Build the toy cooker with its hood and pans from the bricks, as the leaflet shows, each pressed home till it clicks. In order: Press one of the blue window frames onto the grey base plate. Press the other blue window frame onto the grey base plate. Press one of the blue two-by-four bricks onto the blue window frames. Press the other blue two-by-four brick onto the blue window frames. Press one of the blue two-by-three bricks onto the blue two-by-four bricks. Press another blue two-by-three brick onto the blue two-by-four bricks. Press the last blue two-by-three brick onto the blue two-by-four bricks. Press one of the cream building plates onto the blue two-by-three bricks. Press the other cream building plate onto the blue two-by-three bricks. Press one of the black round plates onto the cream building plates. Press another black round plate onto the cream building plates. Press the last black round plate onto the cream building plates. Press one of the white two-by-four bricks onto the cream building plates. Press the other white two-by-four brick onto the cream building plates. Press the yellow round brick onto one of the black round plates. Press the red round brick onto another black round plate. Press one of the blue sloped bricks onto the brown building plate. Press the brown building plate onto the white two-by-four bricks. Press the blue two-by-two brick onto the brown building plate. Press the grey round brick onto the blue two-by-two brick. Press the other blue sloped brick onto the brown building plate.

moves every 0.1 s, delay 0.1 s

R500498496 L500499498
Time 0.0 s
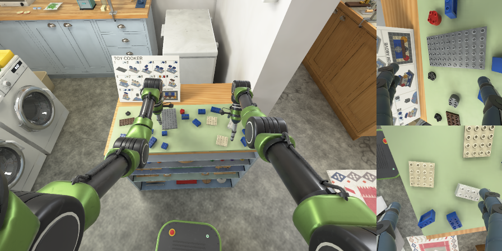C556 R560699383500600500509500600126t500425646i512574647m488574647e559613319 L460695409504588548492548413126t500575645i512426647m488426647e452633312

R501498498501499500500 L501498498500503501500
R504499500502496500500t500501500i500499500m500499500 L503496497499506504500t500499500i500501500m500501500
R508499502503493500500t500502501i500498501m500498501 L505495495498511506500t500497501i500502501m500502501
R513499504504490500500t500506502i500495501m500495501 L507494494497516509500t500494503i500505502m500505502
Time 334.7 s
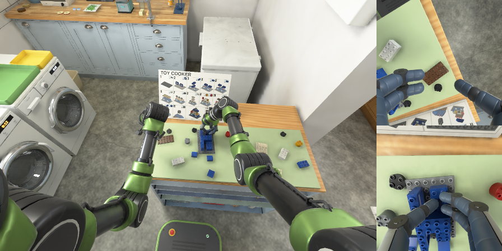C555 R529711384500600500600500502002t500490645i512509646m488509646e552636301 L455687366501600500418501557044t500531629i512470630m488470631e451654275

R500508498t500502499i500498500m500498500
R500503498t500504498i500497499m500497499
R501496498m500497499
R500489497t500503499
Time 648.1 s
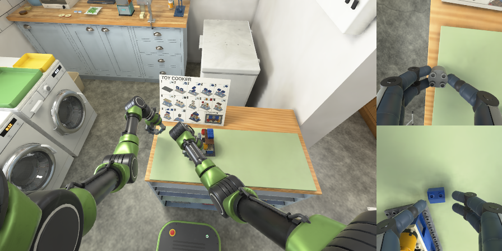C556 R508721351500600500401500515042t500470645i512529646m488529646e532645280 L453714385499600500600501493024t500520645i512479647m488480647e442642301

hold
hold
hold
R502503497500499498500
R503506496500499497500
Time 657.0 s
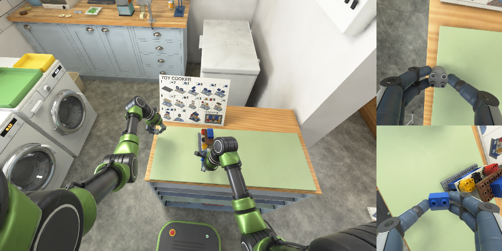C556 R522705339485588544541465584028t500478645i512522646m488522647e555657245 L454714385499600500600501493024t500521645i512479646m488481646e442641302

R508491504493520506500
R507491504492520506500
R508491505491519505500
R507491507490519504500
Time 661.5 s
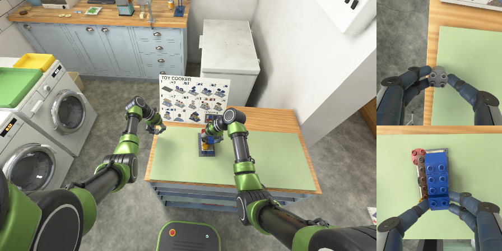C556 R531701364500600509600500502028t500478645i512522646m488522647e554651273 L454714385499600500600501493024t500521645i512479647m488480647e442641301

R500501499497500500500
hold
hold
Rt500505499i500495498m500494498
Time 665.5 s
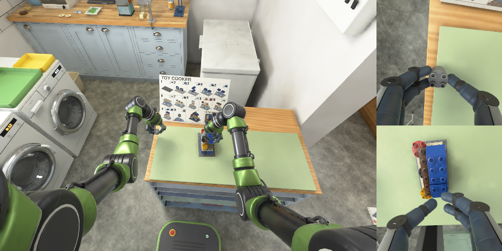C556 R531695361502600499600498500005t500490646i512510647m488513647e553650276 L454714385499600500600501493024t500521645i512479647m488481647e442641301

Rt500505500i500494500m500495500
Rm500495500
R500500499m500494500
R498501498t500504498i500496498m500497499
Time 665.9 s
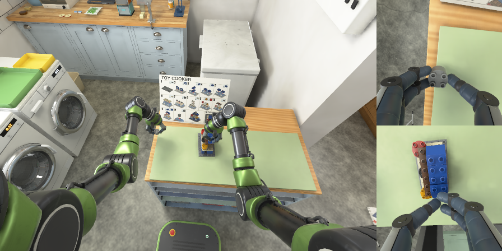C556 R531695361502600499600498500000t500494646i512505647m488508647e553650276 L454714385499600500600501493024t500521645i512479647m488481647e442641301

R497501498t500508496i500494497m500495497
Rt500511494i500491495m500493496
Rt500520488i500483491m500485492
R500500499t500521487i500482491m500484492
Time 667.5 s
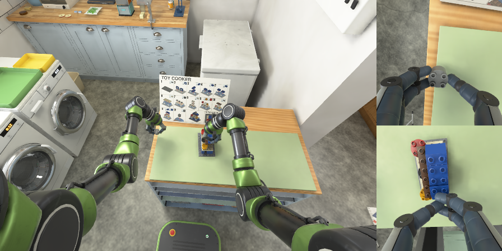C556 R531697361502600499600498500000t500500643i512501645m488503645e553650276 L454714385499600500600501493024t500521645i512479647m488481647e442641301

R501504498
R501505499
R501506499
R502507499
R502507498
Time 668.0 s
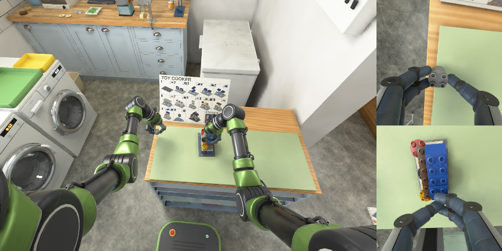C556 R531698362502600500600498500000t500500643i512500644m488503645e554650276 L454714385499600500600501493024t500521645i512479647m488481647e442641302

R502508498
Ri500487494
hold
hold
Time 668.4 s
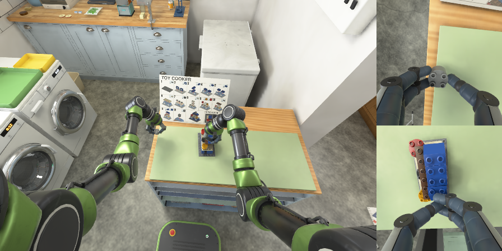C556 R531699362502600500600498500000t500500643i512499643m488503645e554650276 L454714386499600500600501493024t500521645i512479647m488481647e442641302

R500506498
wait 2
R501507498
R501508498
R501509498
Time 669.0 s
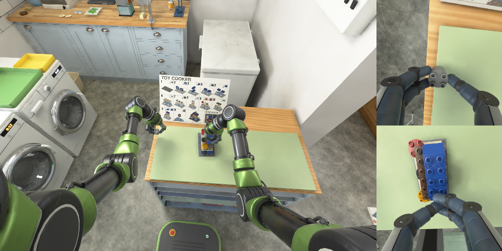C556 R531699362502600500600498500000t500500643i512499643m488503645e554650276 L454714386499600500600501493024t500521645i512479647m488481647e442641302

R501510498
hold
hold
hold
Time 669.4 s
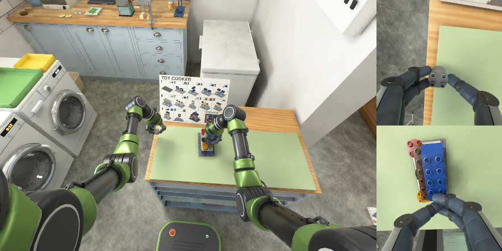C556 R532699362502600501600498500000t500500642i512497642m488503645e554650276 L454714386499600500600501493024t500521645i512479647m488481647e442641303

R498504499 L500499500500500499500
R497499499
R496493499
R497486499t500516490i500489495m500487493
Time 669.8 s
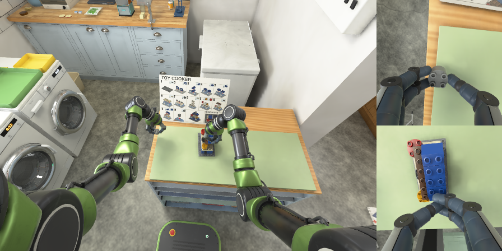C556 R531699362502600500600498500000t500500642i512498643m488503645e554650276 L454713385500600500600500493024t500521645i512479647m488481647e442641302

R501477497t500504496i500500499m500498497
R506472495t500480503i500518503m500518502
R507478494t500467503i500532503m500532502
Rt500463504
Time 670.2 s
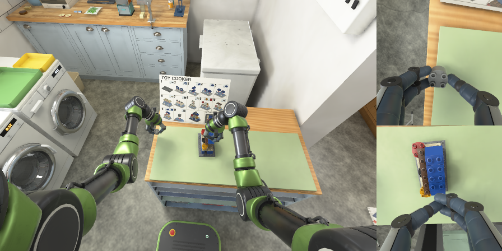C556 R532691360502600500600498500013t500485645i512512646m488518646e554650275 L454713385500600500600500493024t500521645i512479647m488481647e442642301

Rt500476501i500524501m500520500
Ri500514500
hold
Rm500502500
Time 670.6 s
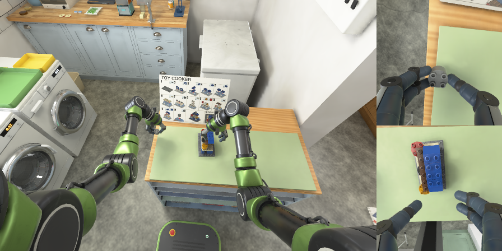C556 R533690360502600499600498500057t500462646i512535647m488537646e554650276 L454713385500600500600500493024t500521645i512479647m488481647e442641301

Ri500502500
R502499498500501500500
R510499498500504500500
R520500498500507500500
R531500497501511500500
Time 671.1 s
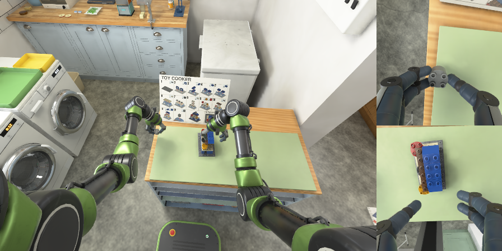C556 R534690360502600499600498498059t500461646i512537647m488538647e555650275 L454713385500600500600500493024t500521645i512479647m488481647e442642301

R539500495501513500500t500496500i500504500m500504500
R546500492501516500500t500488500i500513500m500513500
R550499490501517500500t500480500i500520500m500520500
R553499489500519500500t500477500i500525500m500521500
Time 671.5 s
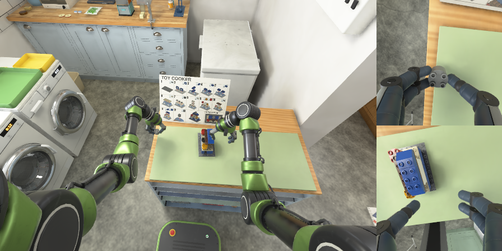C556 R547690359501600500598499482075t500453646i512545647m488545647e559652270 L454713385500600500600500493024t500521645i512479647m488481647e442642301

R555500489500520500500t500477500i500525499m500525499
R556501489500521500500m500517500
R556502487501521500500t500491499
R556501487501520500500i500502500m500503500
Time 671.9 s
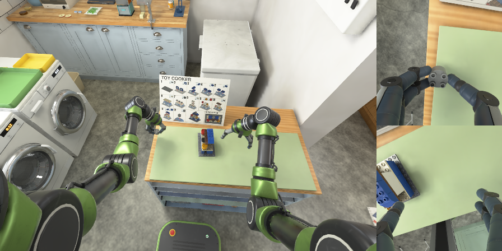C556 R565691355501600499592499460126t500428646i512573646m488573647e563653265 L454713385500600500600500493024t500521645i512479647m488481647e442641301

R554500488501519500500t500498500
R549500489500518500500
R544500491500516500500
R539500493500514500500
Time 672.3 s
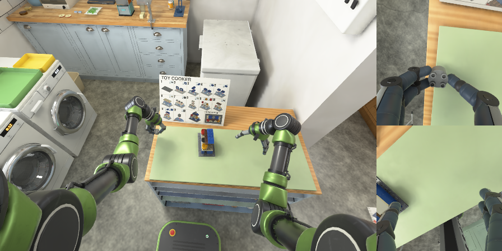C556 R581691352500600500582500443126t500425645i512574646m488574647e565654263 L453713385500600500600500493024t500521645i512479647m488481647e442641301

R533500496500512499500
R522500497500508499500
hold
hold
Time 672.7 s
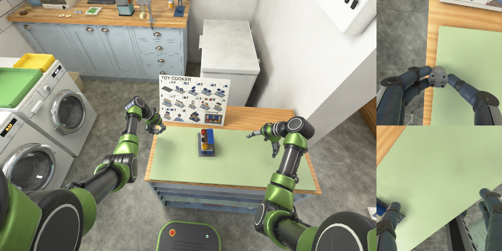C556 R593691351500600500573500431126t500425646i512574646m488574647e568654263 L453713385500600500600500493024t500521645i512479647m488481647e442641301

hold
hold
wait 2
R498499499
hold
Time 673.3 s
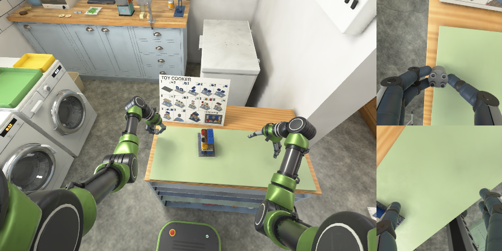C556 R594691351500600500572500431126t500425646i512574646m488574647e568654263 L453713385500600500600500493024t500521645i512479647m488481647e442641301

hold
hold
hold
L505492497
L513484494
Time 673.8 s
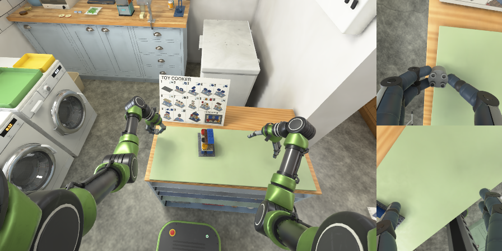C556 R593691351500600500572500431126t500425646i512574646m488574647e568654263 L454713385500600500600500493024t500521645i512479647m488481647e442641301

L525476491
L535471487500499501500
L542468484
L546469480500498500500
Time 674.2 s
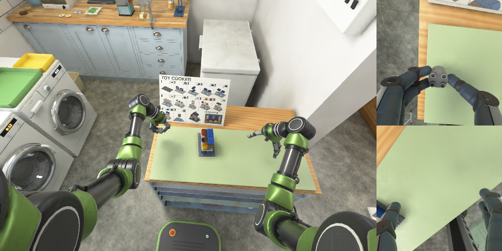C556 R593691350500600500572500431126t500425646i512574646m488574647e568654262 L464704382499600500600501494024t500521645i512479647m488481647e446645296

L548472479
L549476480500498500500t500494499m500506498
L549478483
L550481485
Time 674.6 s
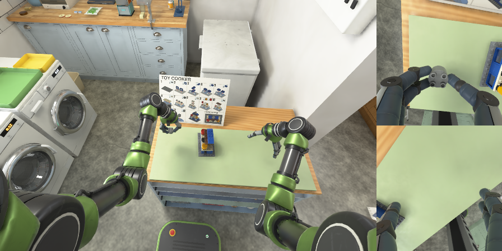C556 R593691351500600500572500431126t500425646i512574646m488574647e568654263 L478697376499600500600501496024t500521646i512479647m488481647e450647291

L552485488500499500500
L554490491500498500500
L556492494
L557494496500498499500
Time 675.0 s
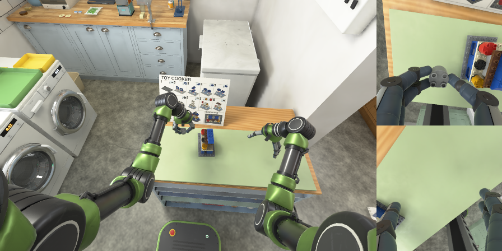C556 R593691351500600500572500431126t500425646i512574646m488574647e568654263 L498692372498600500600502498024t500522646i512480646m488481646e457647290

L556495498
L555498499501498499500
L555501500
L553505499501499500500
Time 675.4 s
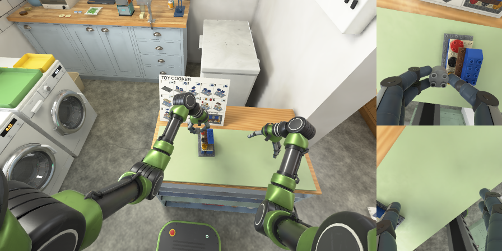C556 R593691351500600500572500431126t500425646i512574646m488574647e567654263 L515691372499600500600501500024t500522646i512480646m488481646e463645293

L544508499501499500500
L532510498
L518508498
L508504498
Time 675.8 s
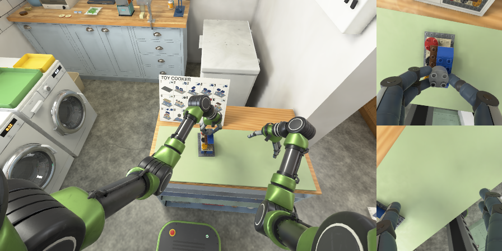C556 R593691351500600500572500431126t500425646i512574646m488574647e567654263 L529694372498600501600502501024t500522646i512480646m488481646e470641295

hold
hold
hold
hold
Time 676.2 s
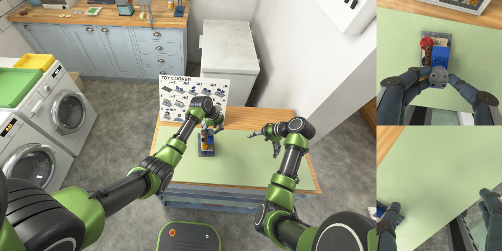C556 R593691351500600500572500431126t500425646i512574646m488574647e567654263 L531695372498600501600502501024t500522646i512480646m488481646e471641296

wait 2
L497499499
hold
Lt500492498i500506499m500504499
hold
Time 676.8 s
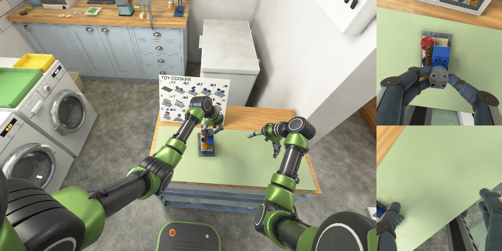C556 R593691351500600500572500431126t500425646i512574646m488574647e567654263 L530695372499600501600501501024t500521646i512480646m488481646e471641295

hold
L499501499499500498500
L499502498499500496500
L499502499
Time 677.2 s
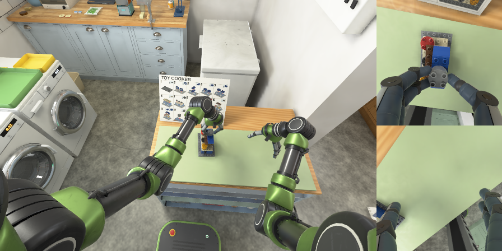C556 R593691351500600500572500431126t500425646i512574646m488574647e567654263 L530695372499600501600501501024t500521646i512479647m488481647e471641296

hold
hold
hold
L500499498501500500500
L501500497502500501500
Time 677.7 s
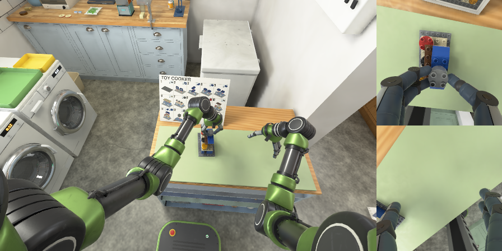C556 R593691351500600500572500431126t500425646i512574646m488574647e567654263 L530695372502600500600498501024t500521646i512479647m488481647e470641295

hold
hold
hold
R499499500 L499500499501501501500
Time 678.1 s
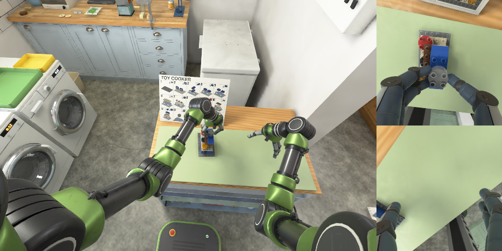C556 R593691351500600500572500431126t500425646i512574646m488574647e567654263 L531696372501600502600499501024t500521646i512479647m488481647e470642295

L499500500
hold
hold
hold
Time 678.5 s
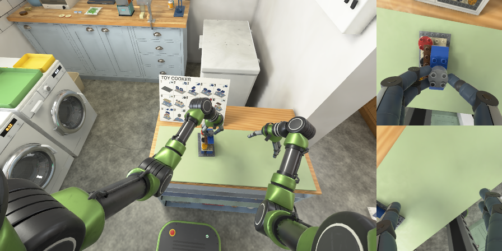C556 R593691351500600500572500431126t500425646i512574646m488574647e567654263 L531696372500600503600500500024t500521646i512479647m488481647e471642295

L498499499
L497499499500499500500
L497500498
L498501498
L499502498
hold
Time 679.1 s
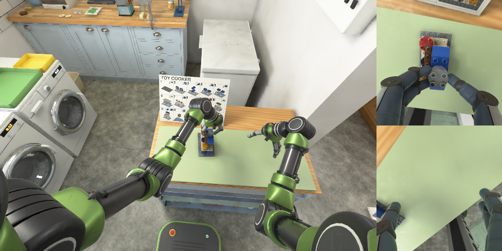C556 R593691351500600500572500431126t500425646i512574646m488574647e567654263 L530696372500600503600500501024t500521646i512479647m488481647e471642294

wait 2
Lt500496499i500504499m500502500
Lt500501500i500501500m500501500
Lt500502500i500498500m500499500
Lt500503500i500497500m500497500
Lt500504500i500496500m500496500
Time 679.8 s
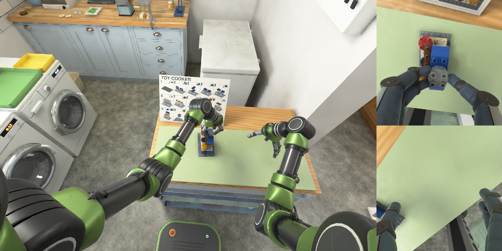C556 R593691351500600500572500431126t500425646i512574646m488574647e567654263 L531696372500600503600500501026t500522646i512478647m488480647e471642294

L499500499t500506500i500495500m500494500
Lt500504500i500497500
hold
Lt500500499
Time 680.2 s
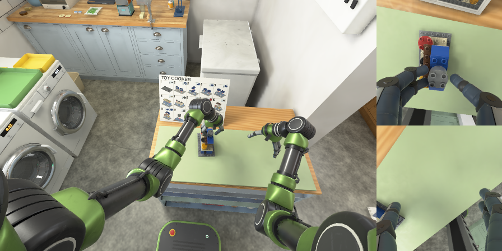C556 R593691351500600500572500431126t500425646i512574646m488574647e567654263 L531697372500600503600500501037t500528646i512473647m488475647e471642294

L499499499
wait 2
L499493499i500501499
L499486499
L498481499499500500500
